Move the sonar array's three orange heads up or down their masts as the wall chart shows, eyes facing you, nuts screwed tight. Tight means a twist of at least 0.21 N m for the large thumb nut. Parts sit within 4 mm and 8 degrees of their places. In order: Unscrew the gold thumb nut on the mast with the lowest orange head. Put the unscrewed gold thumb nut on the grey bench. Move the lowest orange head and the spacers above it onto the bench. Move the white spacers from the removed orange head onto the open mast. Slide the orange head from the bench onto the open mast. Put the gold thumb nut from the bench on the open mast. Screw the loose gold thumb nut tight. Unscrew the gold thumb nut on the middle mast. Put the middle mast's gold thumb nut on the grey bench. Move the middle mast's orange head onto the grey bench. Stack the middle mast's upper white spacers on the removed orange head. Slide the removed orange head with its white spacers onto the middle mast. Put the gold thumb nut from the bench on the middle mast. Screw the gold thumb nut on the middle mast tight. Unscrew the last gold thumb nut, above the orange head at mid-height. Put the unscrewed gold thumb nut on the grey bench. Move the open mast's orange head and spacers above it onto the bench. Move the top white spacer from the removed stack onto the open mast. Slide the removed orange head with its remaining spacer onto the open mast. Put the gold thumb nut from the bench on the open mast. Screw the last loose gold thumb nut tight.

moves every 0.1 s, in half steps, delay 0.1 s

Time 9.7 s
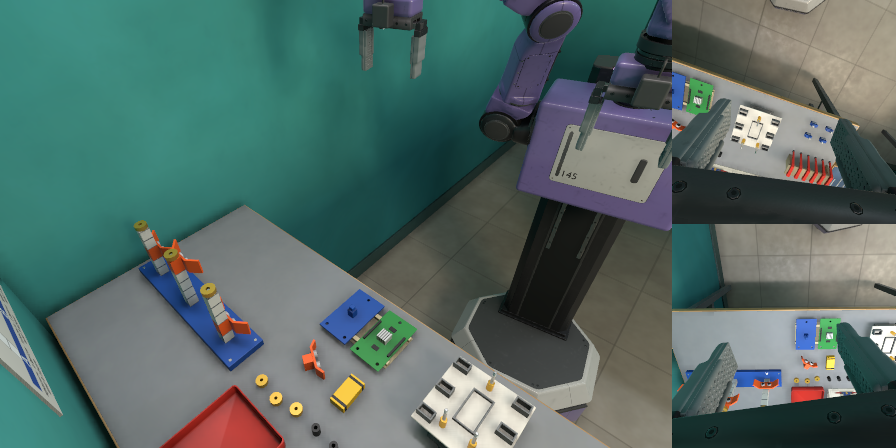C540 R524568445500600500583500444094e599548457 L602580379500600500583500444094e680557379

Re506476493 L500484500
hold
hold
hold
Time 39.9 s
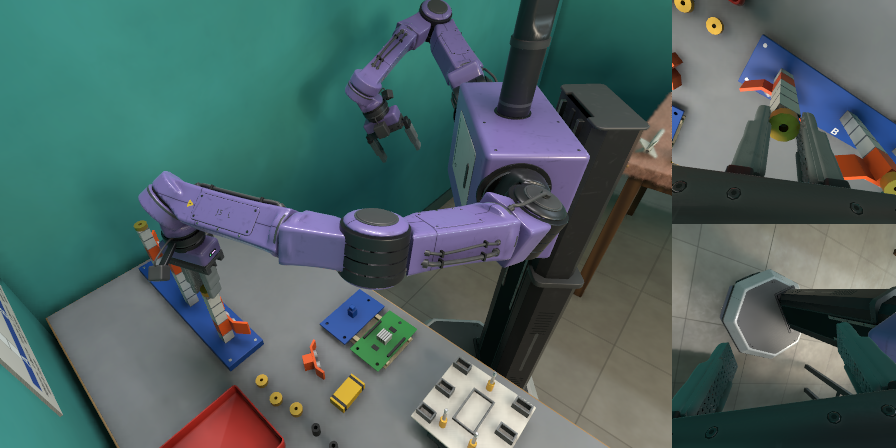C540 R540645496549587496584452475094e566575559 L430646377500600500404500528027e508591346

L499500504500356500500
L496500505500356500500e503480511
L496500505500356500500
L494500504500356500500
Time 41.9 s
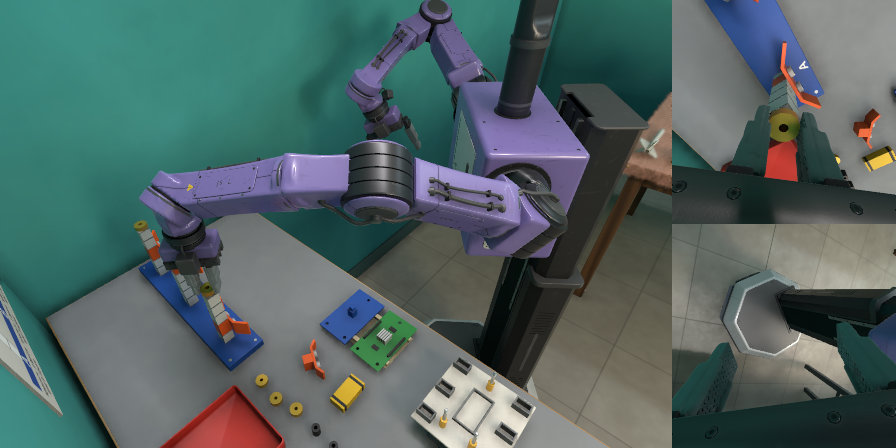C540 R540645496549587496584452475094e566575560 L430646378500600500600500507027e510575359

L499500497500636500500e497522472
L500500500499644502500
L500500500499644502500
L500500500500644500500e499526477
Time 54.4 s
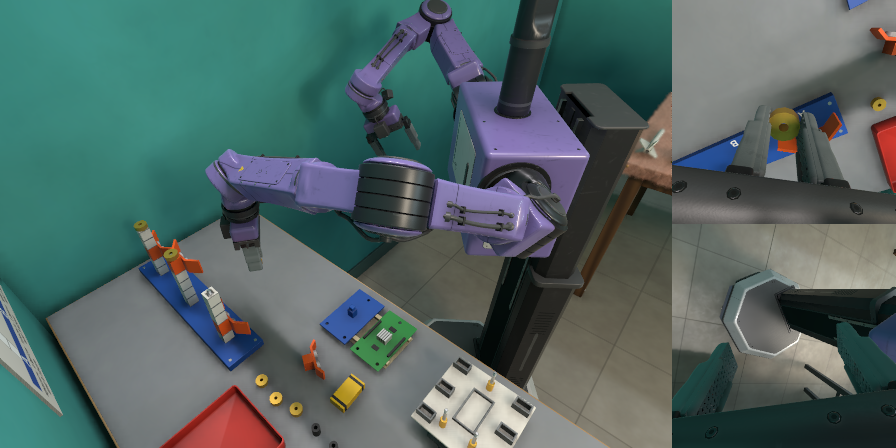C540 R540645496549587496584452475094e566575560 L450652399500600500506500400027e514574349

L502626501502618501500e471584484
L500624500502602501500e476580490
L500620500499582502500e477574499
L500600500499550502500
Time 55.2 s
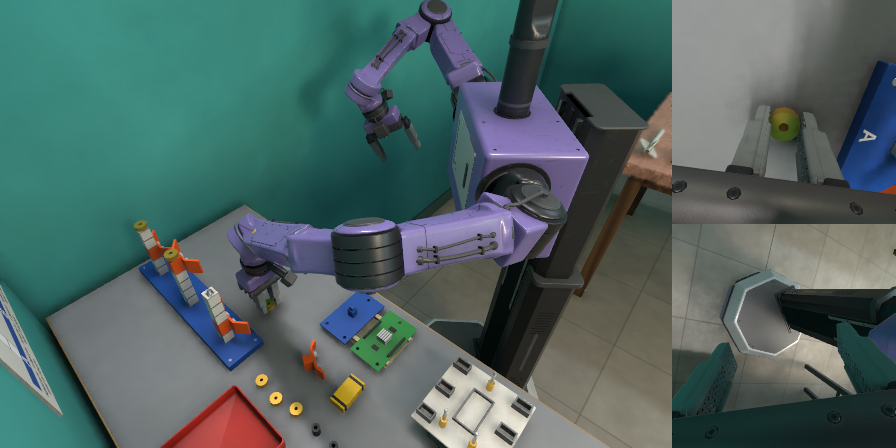C540 R540645496549587496584452475094e566575560 L451687399500600500430500429027e506596347

hold
hold
L500500500
hold
L500500500500500500519
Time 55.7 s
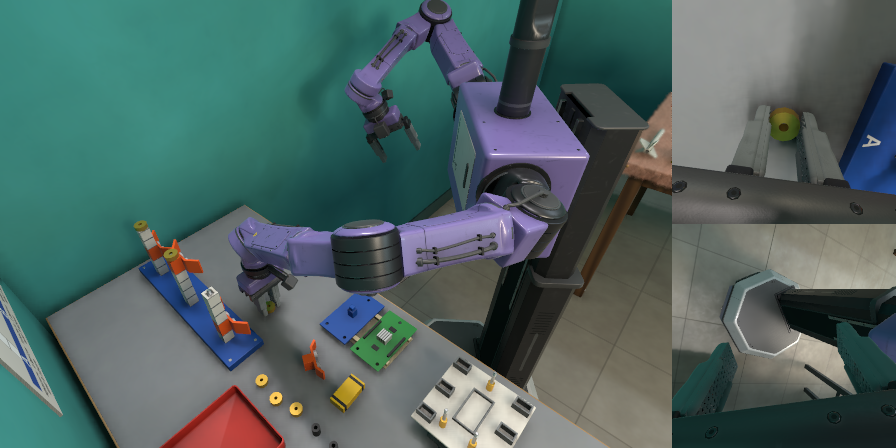C540 R540645496549587496584452475094e566575560 L451689399500600500430500429027e506597347

hold
hold
hold
L500496500
L500478500
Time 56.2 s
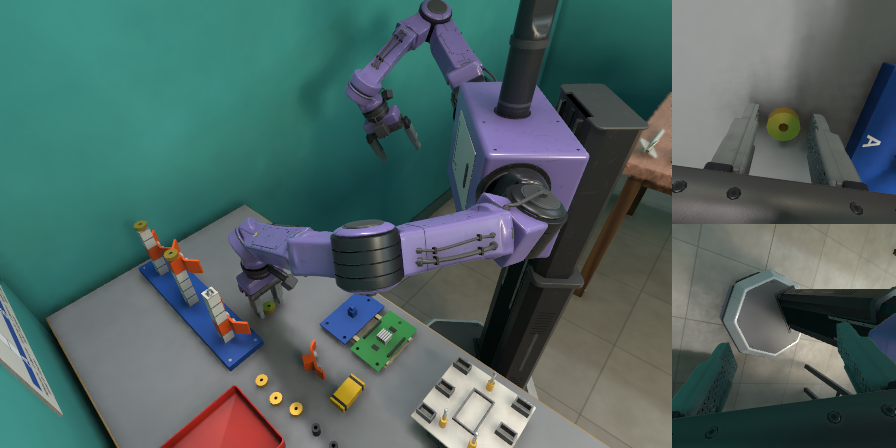C540 R540645496549587496584452475094e566575560 L451689399500600500430500429046e506597348

L501458498497502501500
L497450497492516506500
L496452494483534513500e507472498
L492460491470558520500e504474506
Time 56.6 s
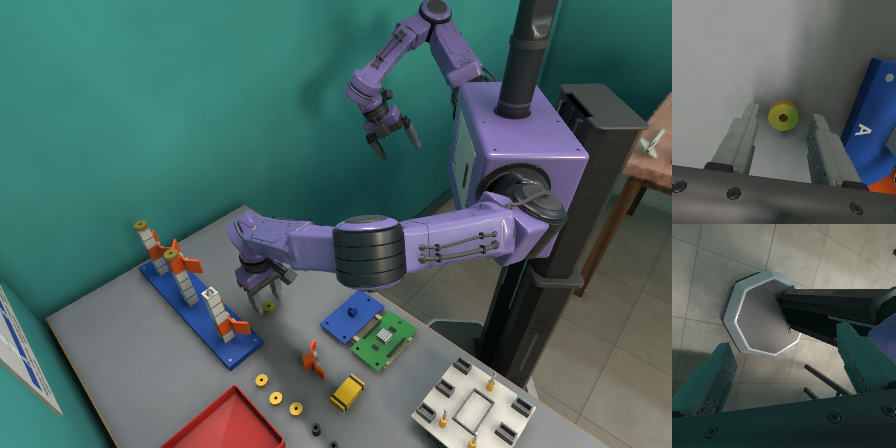C540 R540645496549587496584452475094e566575560 L451683399499600499428498430046e507594347

L489464488458574524500e502470513
L487466487448582523500e498470525
L487466487441584521500e498466531
L487466487436582515500e496470537
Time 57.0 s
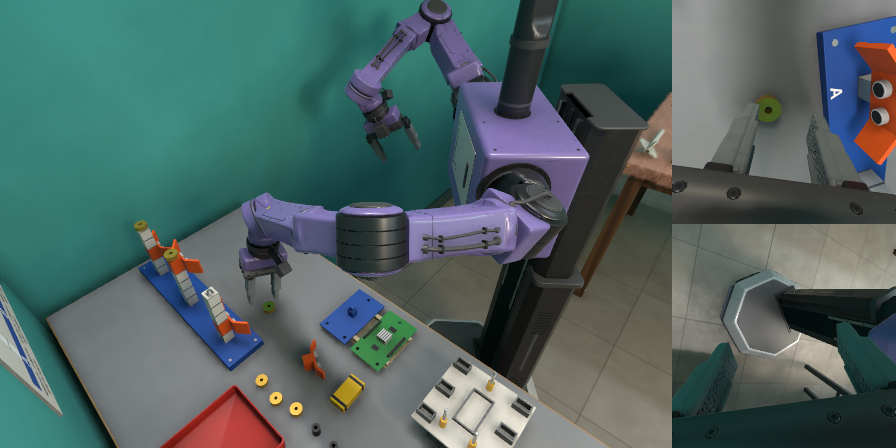C540 R540645496549587496584452475094e566575559 L449677397482597481409477466046e508589349

L484464484433578512500e496474539
L481462481433570506500e496478537
L475456475436560502500e498480531
L462448462431556499500e500480525
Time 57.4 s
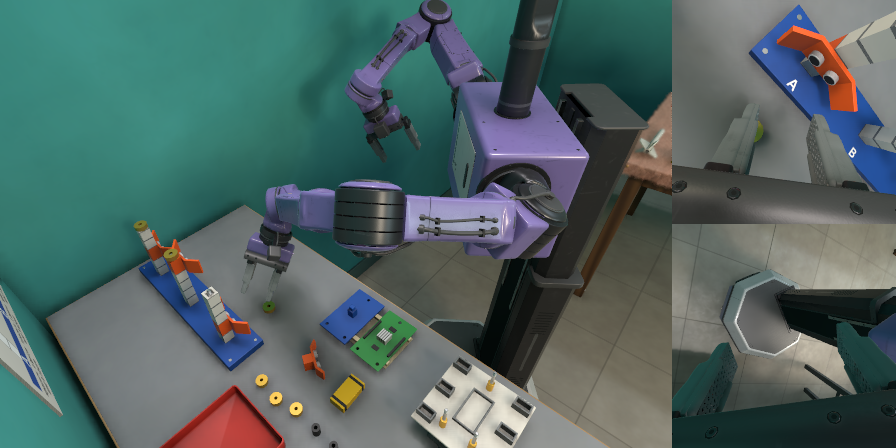C540 R540645496549587496584452475094e566575559 L446671394460582460408467524046e507584355

L450440448426556495500e500484519
L441450441430548494500e498494512
L440472438443536494500e496506505
L442506439465520497500e492522498
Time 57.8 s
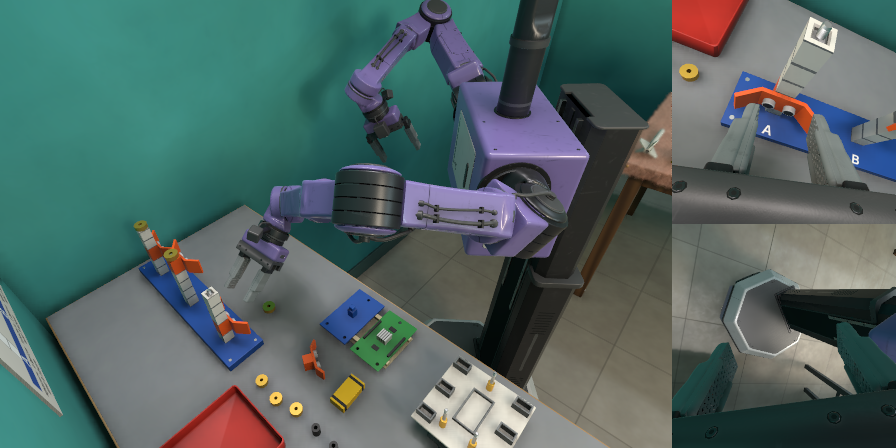C540 R540645496549587496584452475094e566575560 L438661387446563445423488563046e507581358

L443534442e490534491
L446548445496502501500e489542488
L454550454e489544490
L469542467
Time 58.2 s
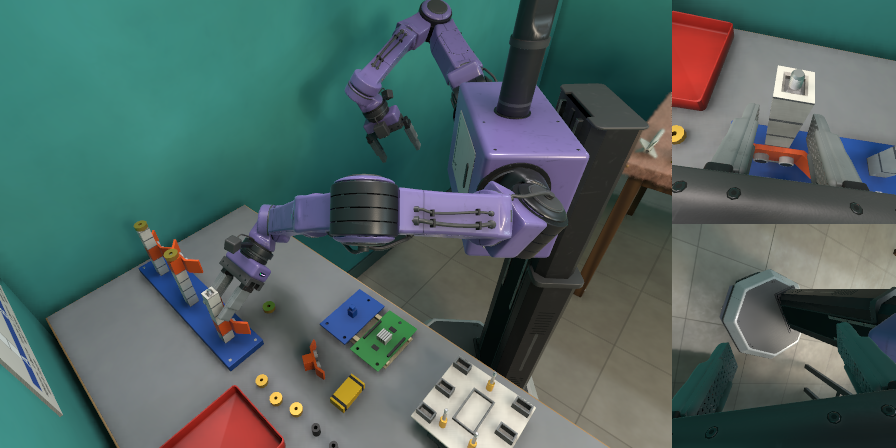C540 R540645496549587496584452475094e566575560 L428664377441555440429500570046e505586357

L483534480
L492520491
L499512497
hold
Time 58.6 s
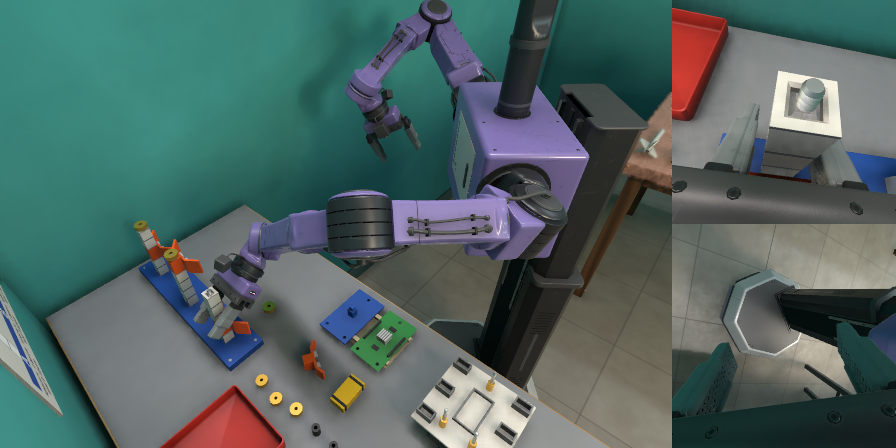C540 R540645496549587496584452475094e566575560 L424671372441555440429500570046e504591357

hold
hold
L500502500
L500502500500500500460
L500504500500500500460
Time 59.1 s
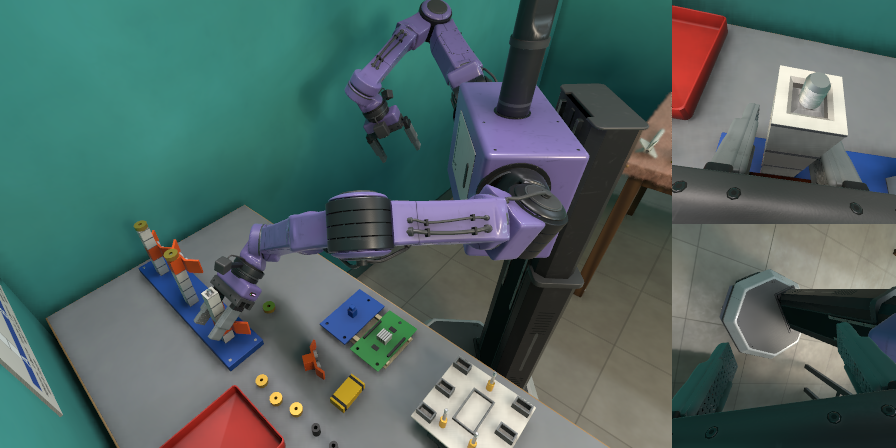C540 R540645496549587496584452475094e566575560 L424671372441555440429500570046e504591357

L502502501500500500460
hold
hold
hold
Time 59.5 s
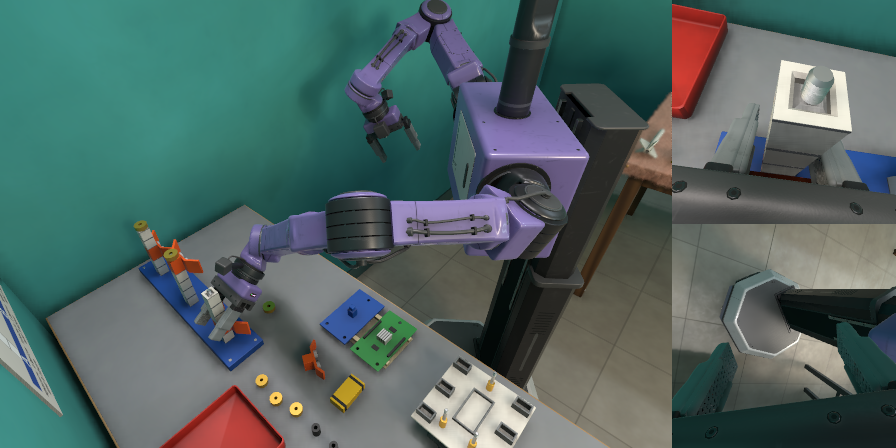C540 R540645496549587496584452475094e566575560 L424672372441555440429500570046e504592357

L497498501500500500472
L497500501
L497496501
L499474502
L499444502
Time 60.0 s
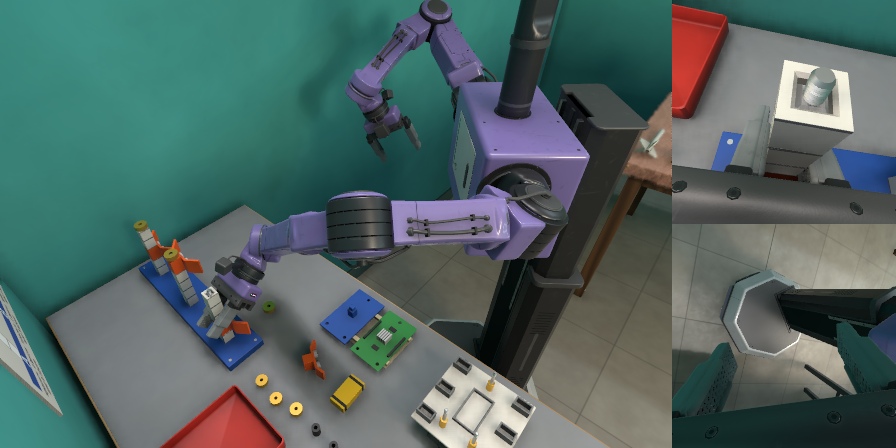C540 R540645496549587496584452475094e566575560 L424672372441555440429500570028e504592357

L499408502e519454479
L499382502e528446473
L499366502e532442473
L497366501e532442479
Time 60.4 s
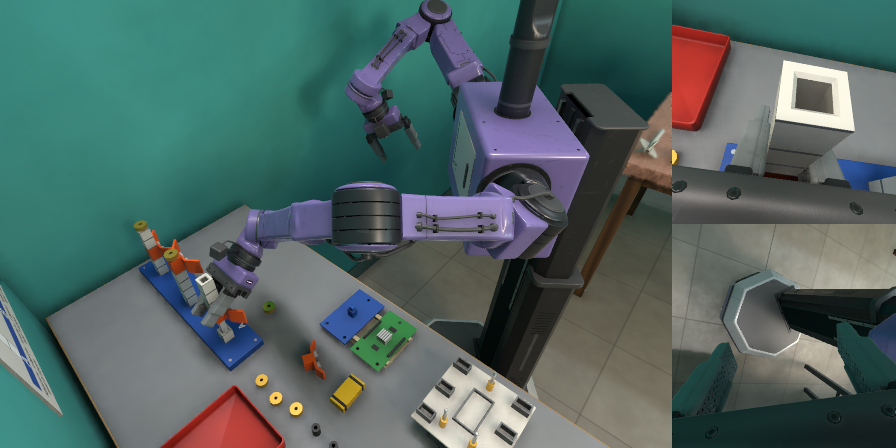C540 R540645496549587496584452475094e566575560 L424659372441555440429500570028e507585354

L499384504e527452488
L498408512e520464498
L496442537e504478520
L496468564e489488547
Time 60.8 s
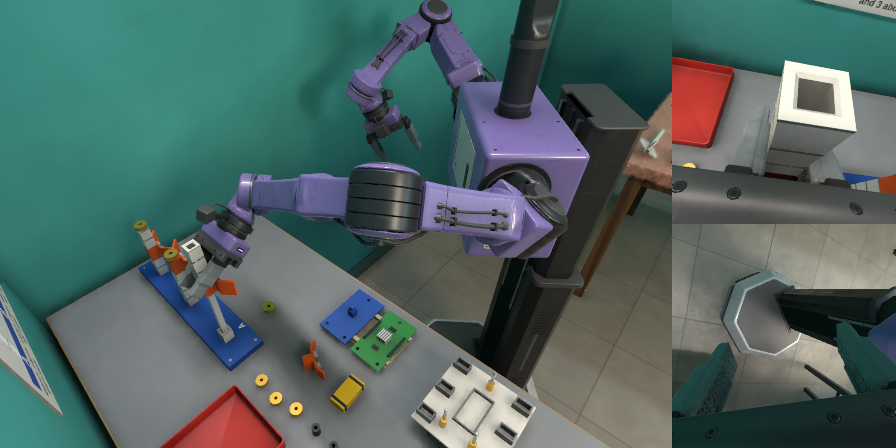C540 R540645496549587496584452475094e566575560 L424638373441555440429500570028e512576351

L498490598e478498575
L497498619e476506593
L497500633e477512604
L498504630e481520605
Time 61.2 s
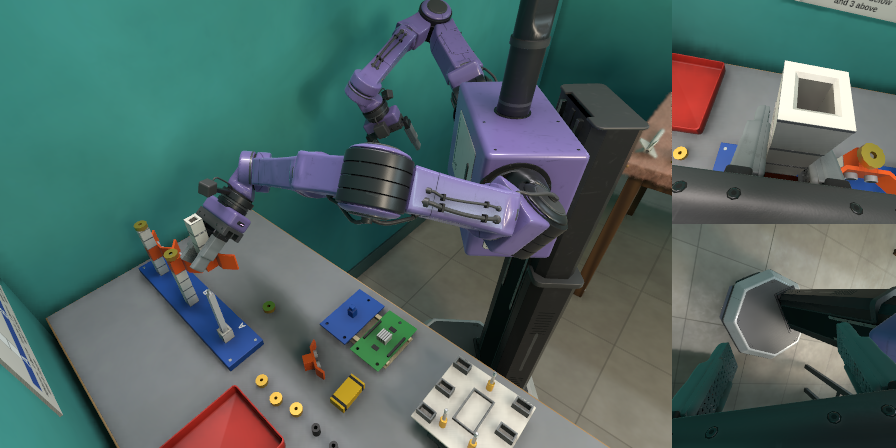C540 R540645496549587496584452475094e566575560 L423635387441555440429500570028e509575362

L498518611e483528591
L498542584
L498574550
L499604523
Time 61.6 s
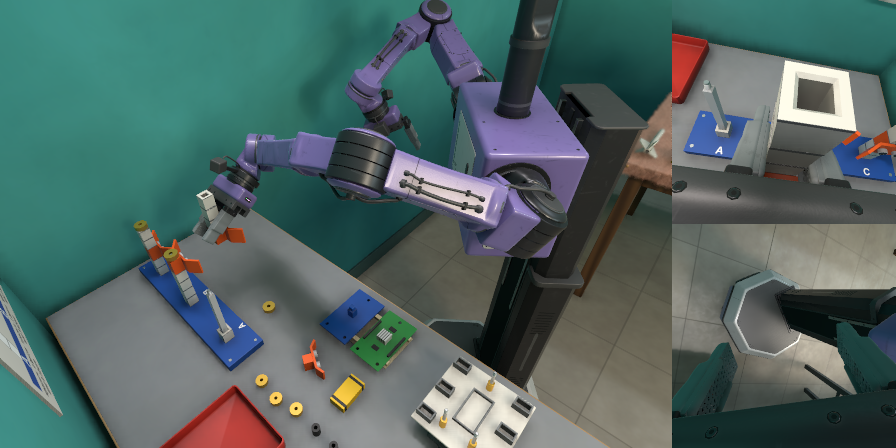C540 R540645496549587496584452475094e566575559 L423637407442555440428500570028e506580379

L500624506e481564521
L500632500e481572519
L502636501e485578520
L500632500e489580526
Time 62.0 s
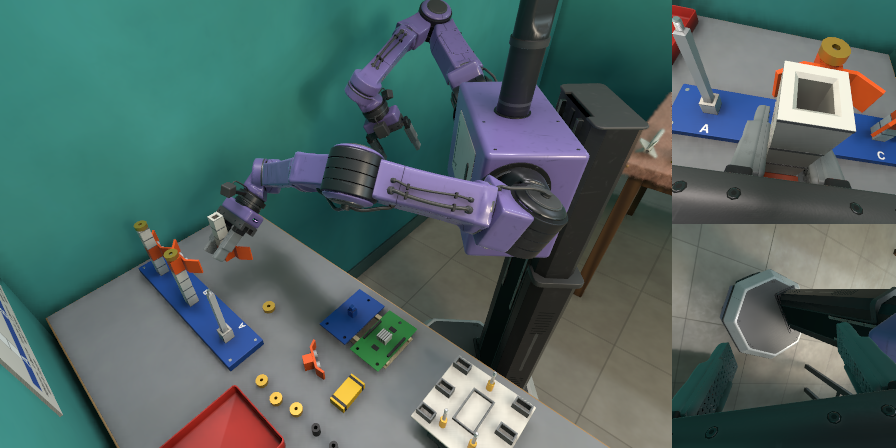C540 R540645496549587496584452475094e566575560 L423657410442555440428500570028e503590385

L502614501e493574523
L501588498
L503560499
L501538498
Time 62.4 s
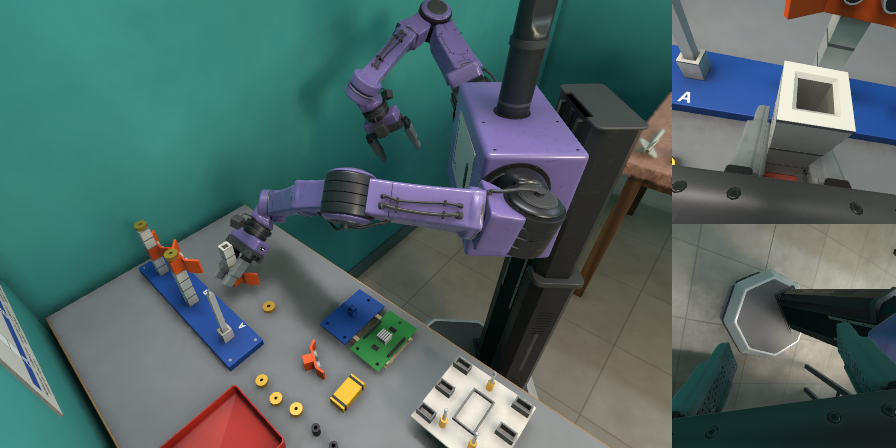C540 R540645496549587496584452475094e567575560 L423678410442555440428500570028e501603389

L502520501
hold
hold
L500500500
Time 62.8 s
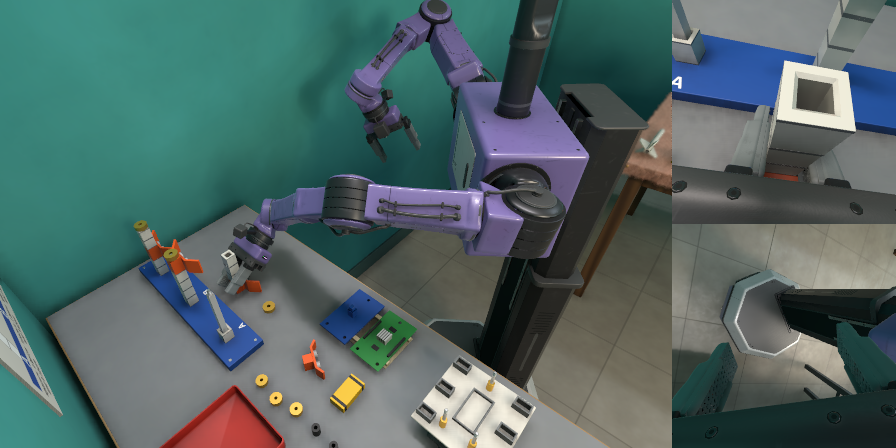C540 R540645496549587496584452475094e566575560 L423683410441555440429500570028e501607390

hold
L500500500500500500518
hold
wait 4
L502498501
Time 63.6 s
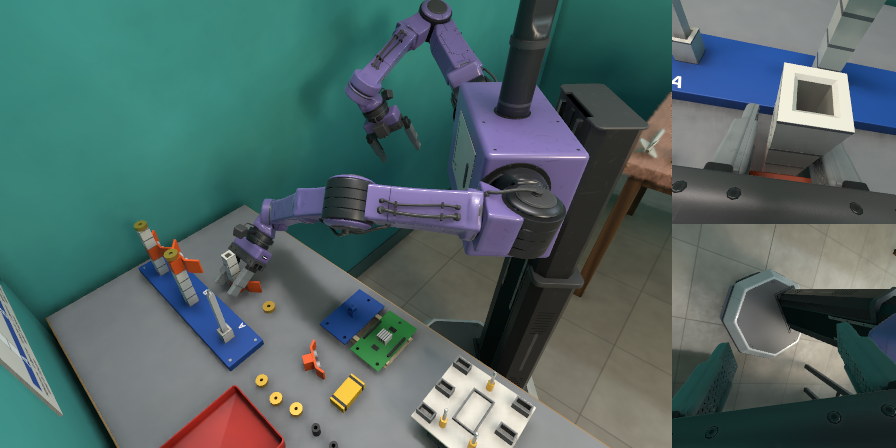C540 R540645496549587496584452475094e566575560 L423683410441555440429500570046e501607390

L513484513
L524470525
L533460534
L533462534
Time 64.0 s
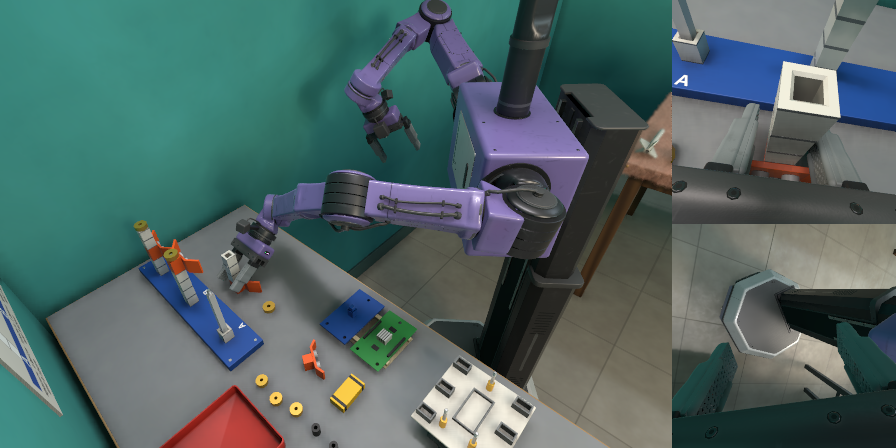C540 R540645496549587496584452475094e566575560 L425680413441555440429500570046e501604391

L524474523
L511486510e500494500
hold
hold
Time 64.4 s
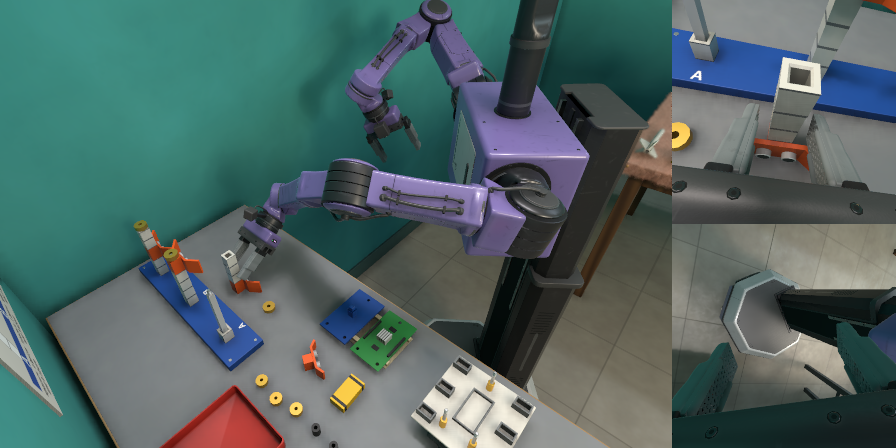C540 R540645496549587496584452475094e566575560 L429675416441555440429500570046e502600392

hold
L500502500
L500504500500500500460
L500504500500500500460
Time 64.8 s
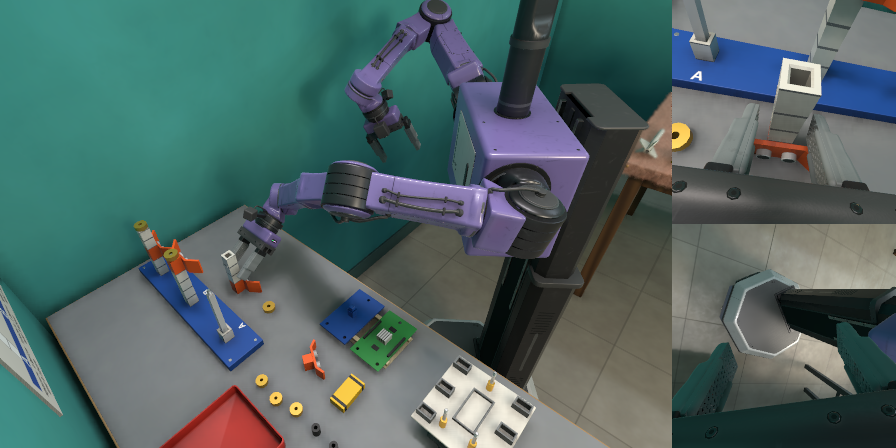C540 R540645496549587496584452475094e566575560 L429676416441555440429500570045e502600391

L500502500500500500468
L500502500
L500498500
L500476500
L500446500
L498408499e505444478
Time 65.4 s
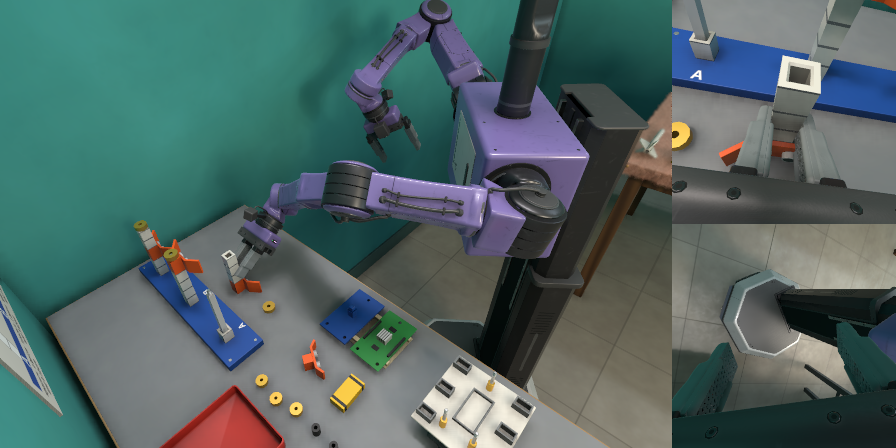C540 R540645496549587496584452475094e566575560 L429675416441555440429500570023e502600391

L500382500e511430474
L501366498e512428475
L501366496e519426475
L501380485e518436470
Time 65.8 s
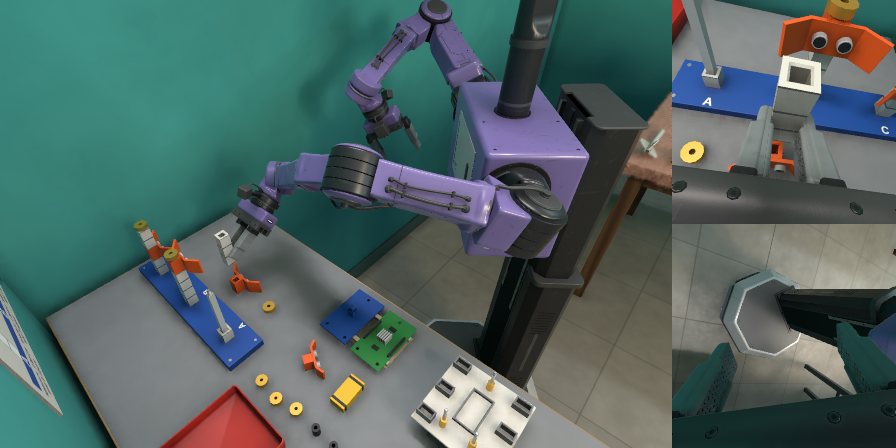C540 R540645496549587496584452475094e566575560 L429657416441555441429500570023e503589387

L500402468
L500434435
L502464404e515462416
L504486379e514474397
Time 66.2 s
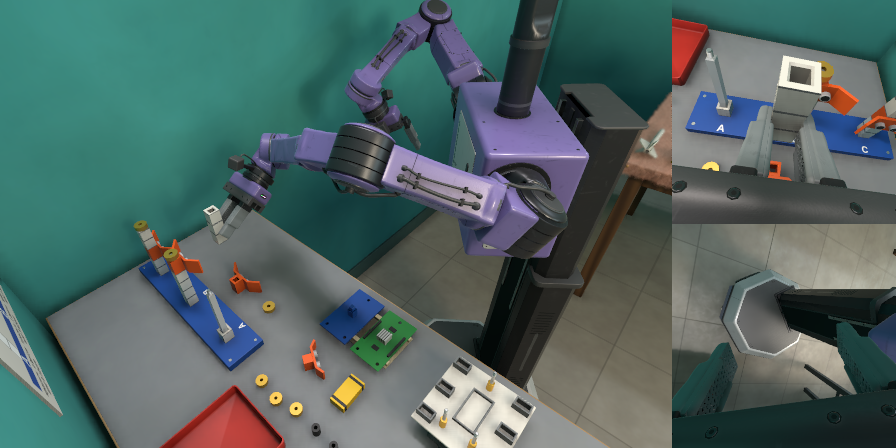C540 R540645496549587496584452475094e566575560 L429639412441555441429500570023e506578381

L505496369e519482390
L504500373e523488396
L504502384e524494407
L504512417
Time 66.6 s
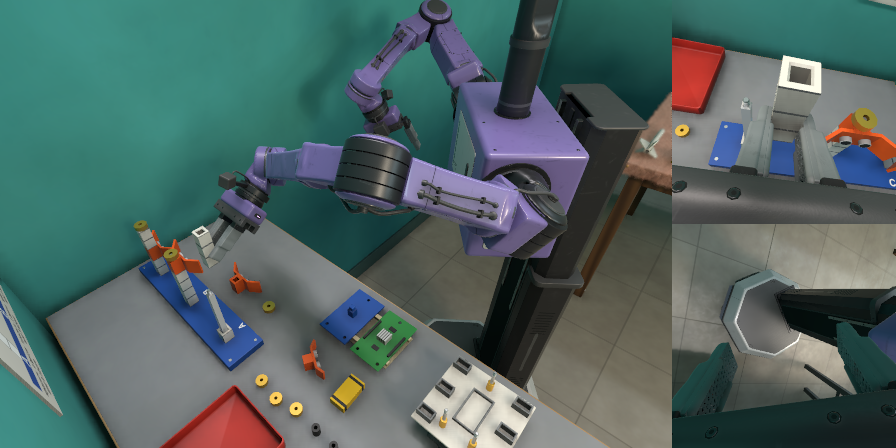C540 R540645496549587496584452475094e566575560 L430637390441555441429500570023e510574362

L502520448
L501520477
hold
hold
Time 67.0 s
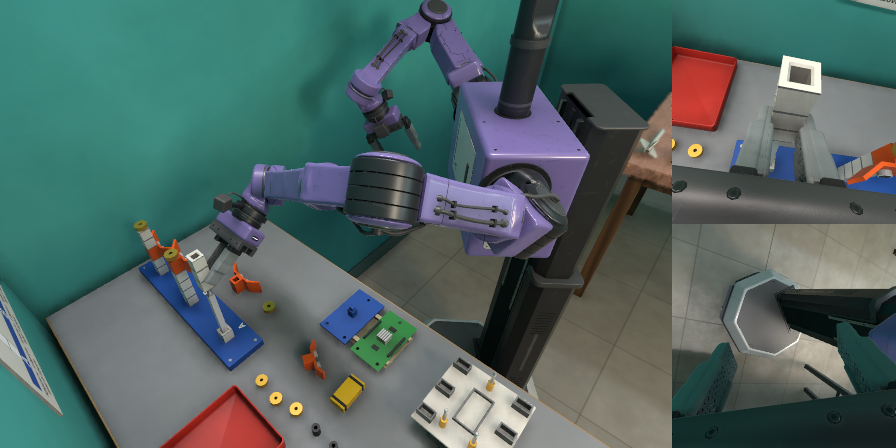C540 R540645496549587496584452475094e566575560 L430640378441555440429500570023e512575353

hold
L500512500
L500524500
L498536499
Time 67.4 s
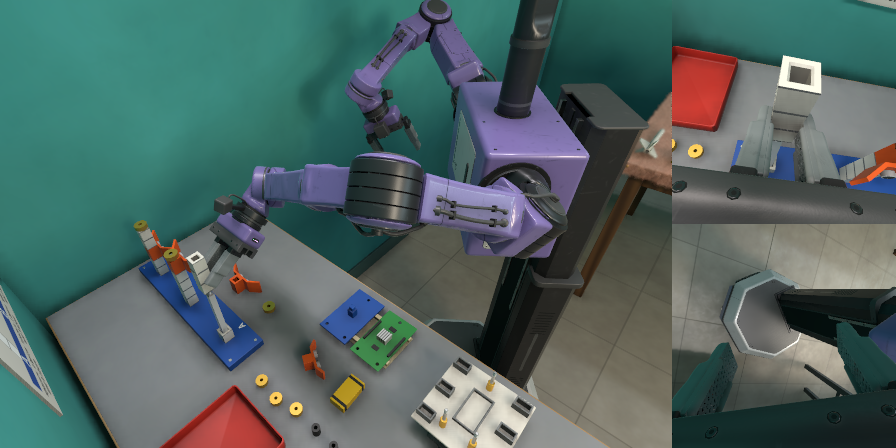C540 R540645496549587496584452475094e566575560 L430641378441555440429500570023e512575353

L500540500
L500542500e489522503
L500550500
L498562499
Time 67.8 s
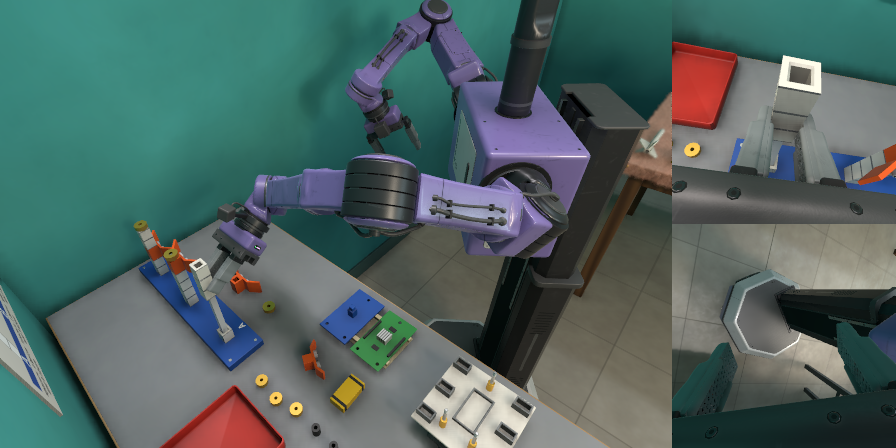C540 R541645496548587496584452475094e566575560 L430645378441553439428500570023e510577355

L496548501
L497542501
L497546501
L497558501e487528508
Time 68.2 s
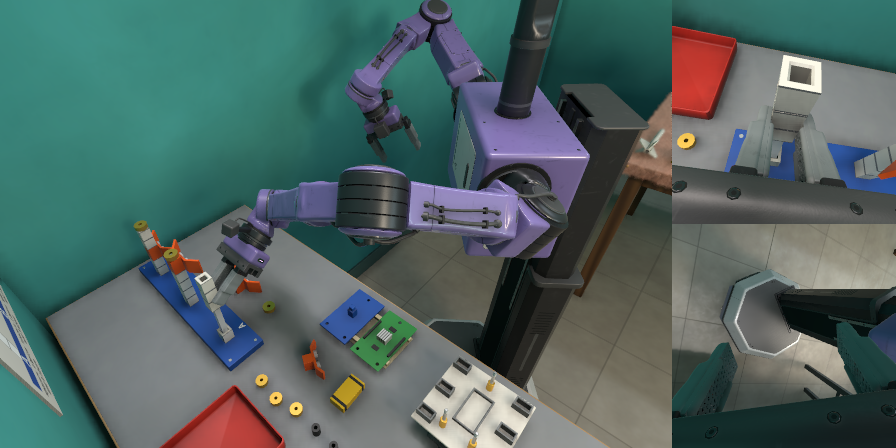C540 R540645496548587496584452475094e566575560 L430655378442555440428500570023e508581356

L497570501e484538511
L497578501e481546513
L497574501
L497558501
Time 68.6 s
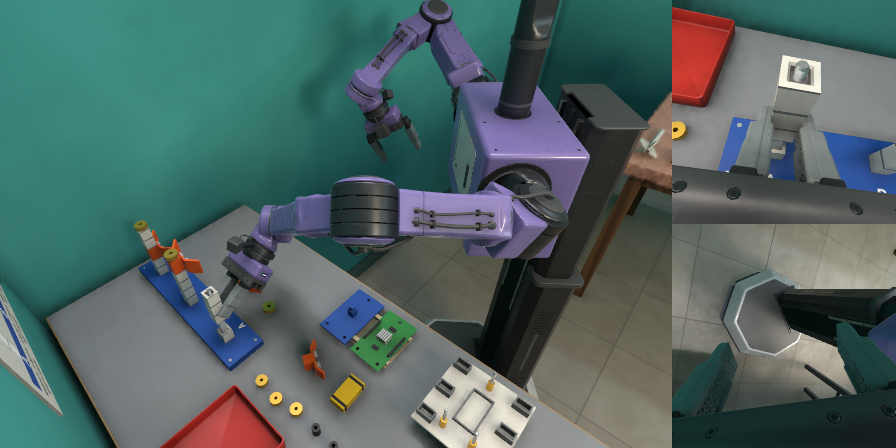C540 R540645496548587496584452475094e566575560 L430666378442555440428500570023e505587358

L497540501
L497520501
hold
hold
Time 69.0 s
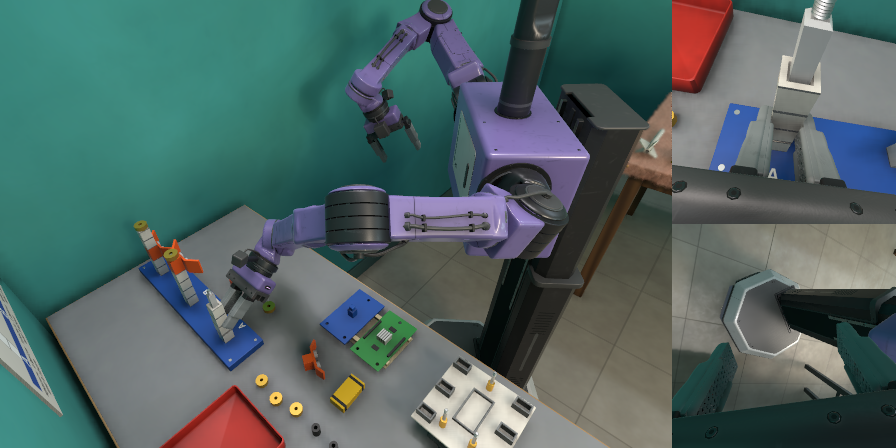C540 R540645496548587496584452475094e566575560 L430674378441554440428500570023e503591360

L497502501
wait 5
L498500499500500500523
hold
L500500500
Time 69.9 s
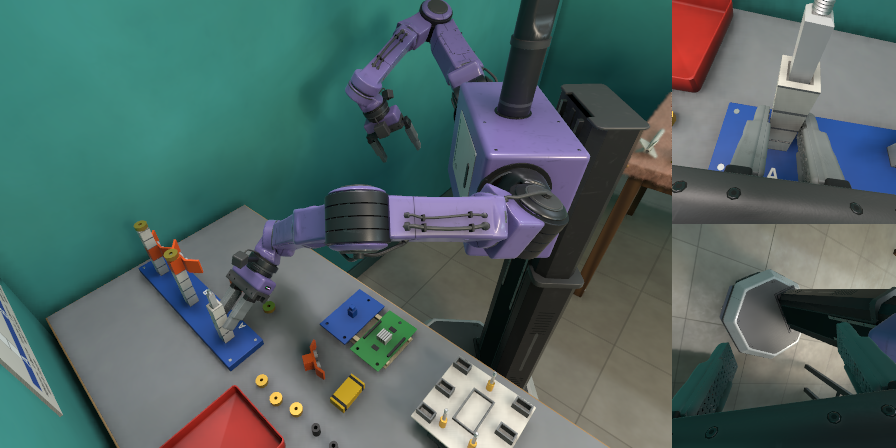C540 R540645496549587496584452475094e566575560 L430674378441554440429500570044e503592360

hold
L502498501
L505488504
L509474511
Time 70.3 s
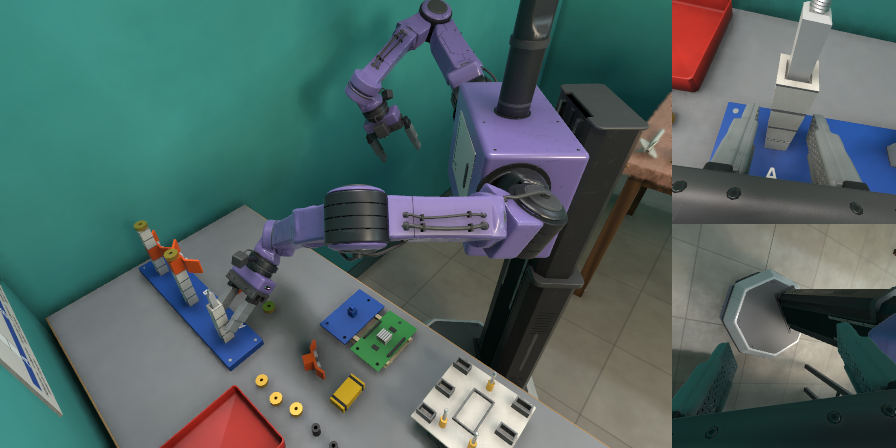C540 R540645496549587496584452475094e567575560 L430674378441554440428500570046e503591360

L521460526
L536456543
L548466566e503474528
L550482586e497486547
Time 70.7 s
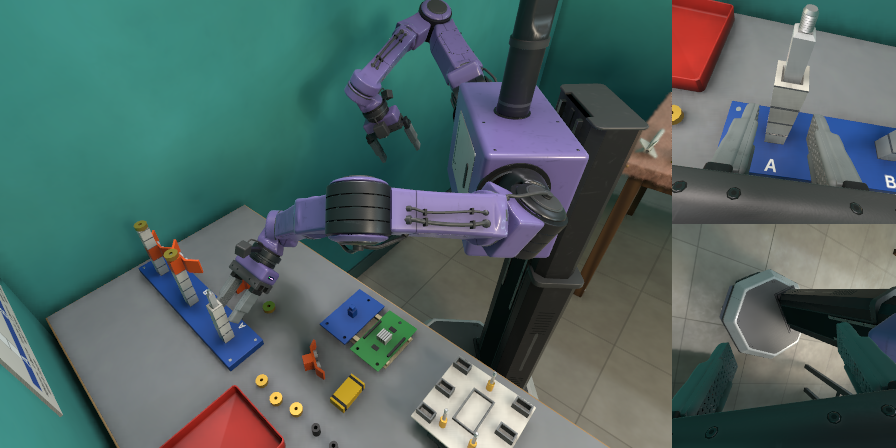C540 R540645496549587496584452475094e566575559 L433669382441554440429500570046e504587361

L549498600e493496567
L548504606e493500580
L537506605e494508582
L520506599500500500520
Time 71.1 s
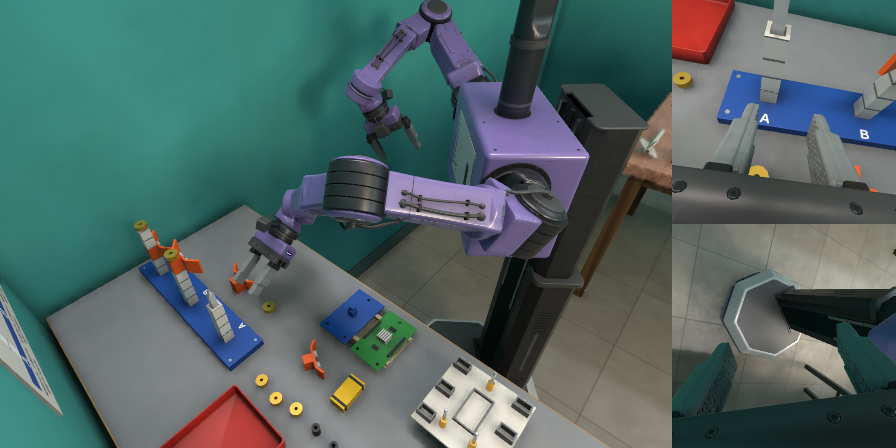C540 R540645496549587496584452475094e566575559 L442667398441554440429500570046e504585371

L487508591
L458510583
L444510570
L447508554e498548544
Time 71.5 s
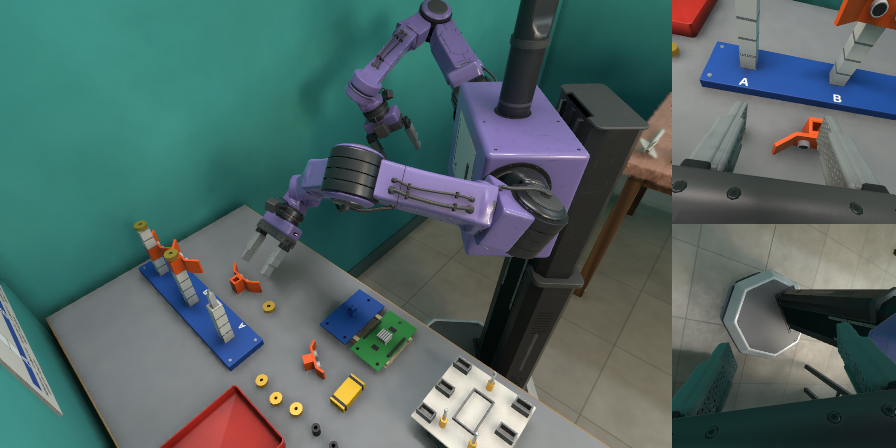C540 R540645496549587496584452475094e566575559 L442668415441554440428500570066e503590385

L464504533
hold
hold
hold
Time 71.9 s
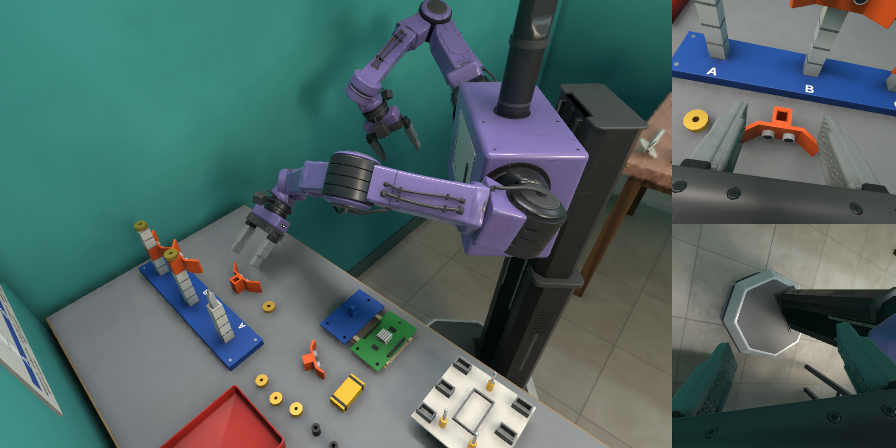C540 R540645496549587496584452475094e566575560 L435669422442554440428500570066e503596392

hold
L484514484
L468530469
L451548450
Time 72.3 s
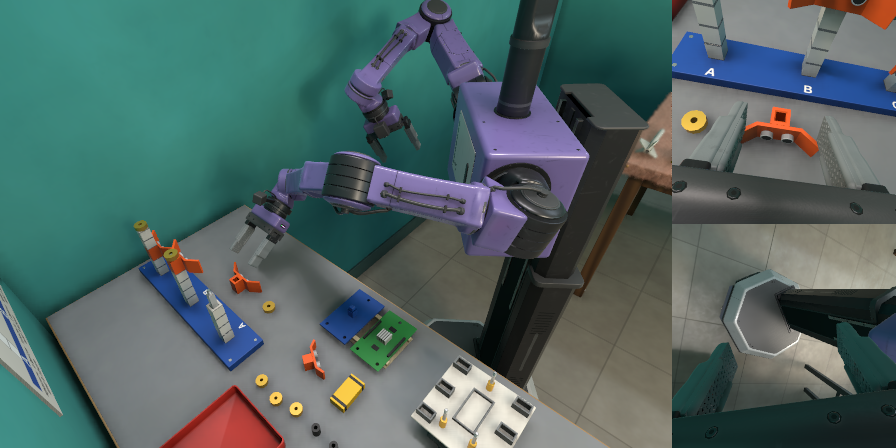C540 R540645496549587496584452475094e566575560 L434669422441554440429500570066e503597392

L445554444
L450550448
L462542460
L478532476e497530491
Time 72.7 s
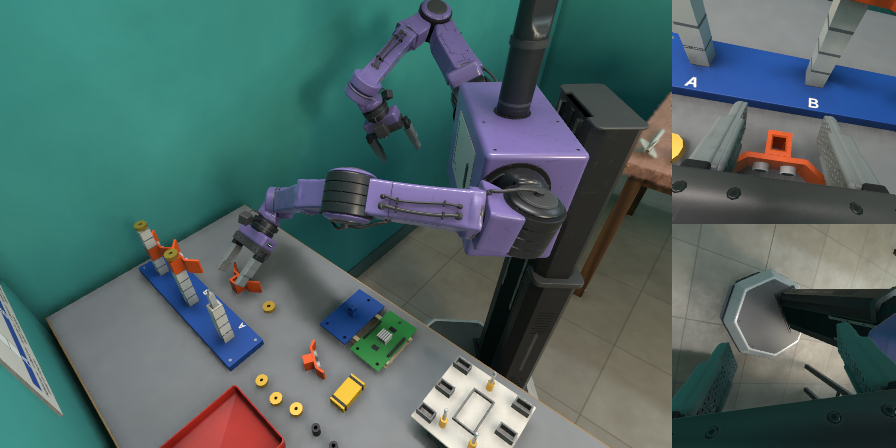C540 R540645496549587496584452475094e566575560 L425678413442554440428500570066e501603390

L489526488
L495518496
hold
L500504500
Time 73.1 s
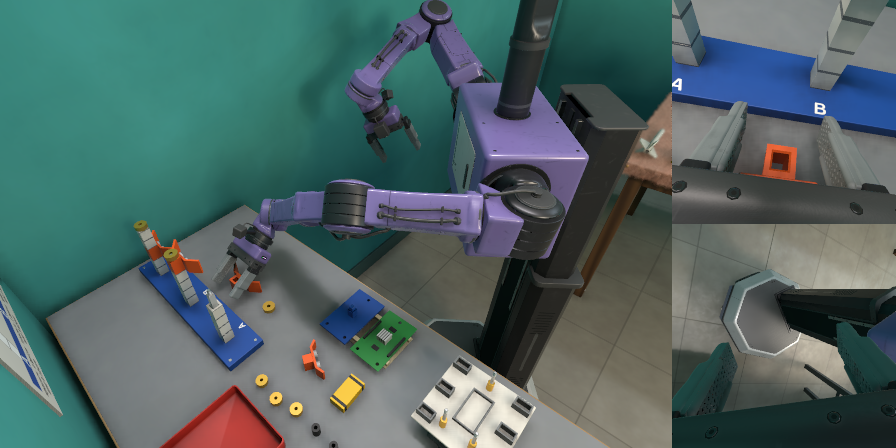C540 R540645496549587496584452475094e567575560 L422683410441554440428500570066e501608389

hold
L502500501500500500460
L500500500500500500460
L500500500500500500460
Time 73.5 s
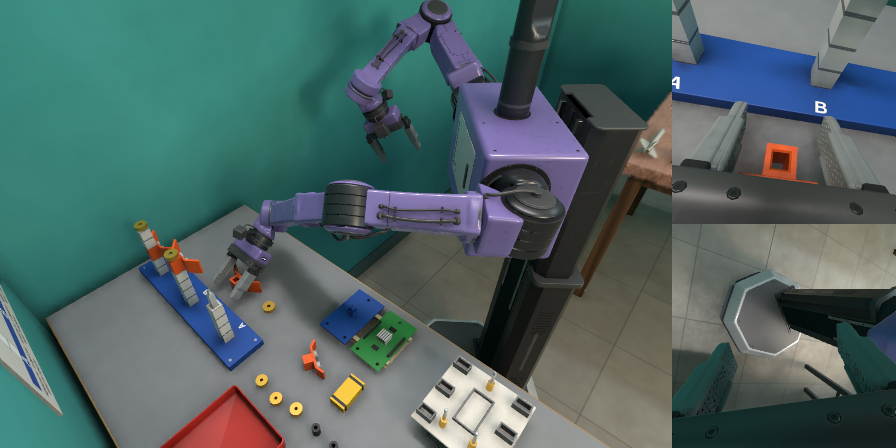C540 R540645496549587496584452475094e567575559 L422683410441554440429500570066e501608389

L500500500500500500463
hold
hold
L500496500
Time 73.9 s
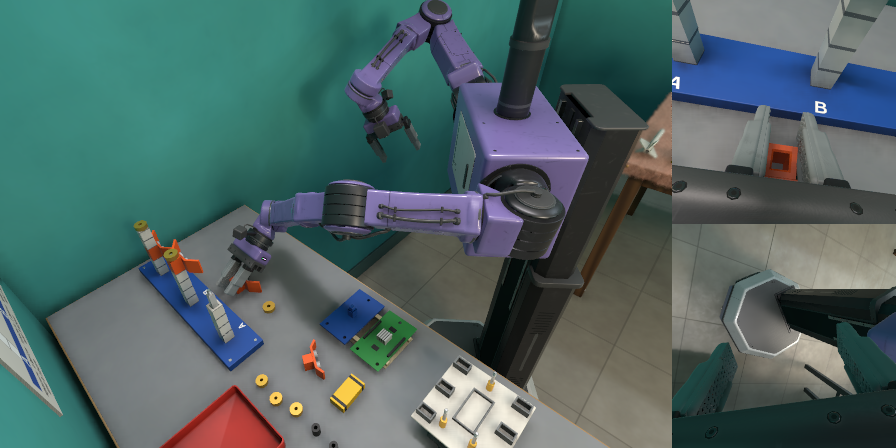C540 R540645496549587496584452475094e567575559 L422683410441554440429500570027e501608389

L500476500
L500446500
L501410498e499440477
L501386498e503428472
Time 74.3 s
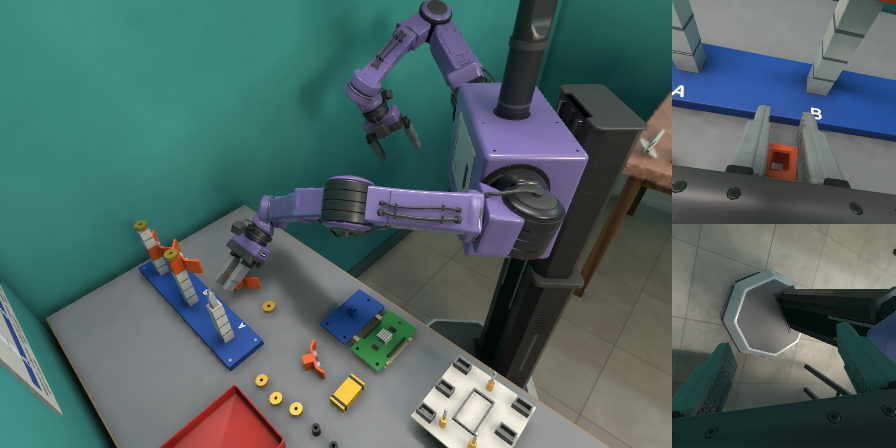C540 R540645496549587496584452475094e567575559 L422678410441554440429500570027e501606388

L501372498e508422469
L500368500e511428474
L500366500
L499368497
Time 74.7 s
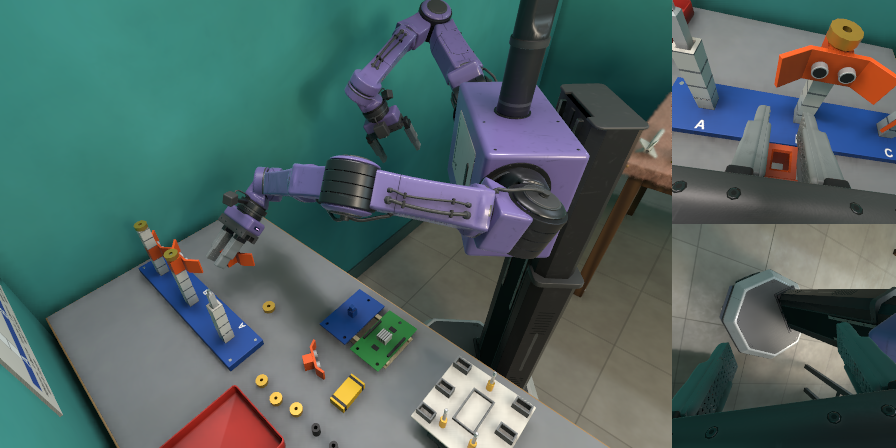C540 R540645496549587496584452475094e566575560 L422656410441554441429500570027e502593383

L499386483
L502410463e516452459
L501444431e513464433
L502470402e514474412
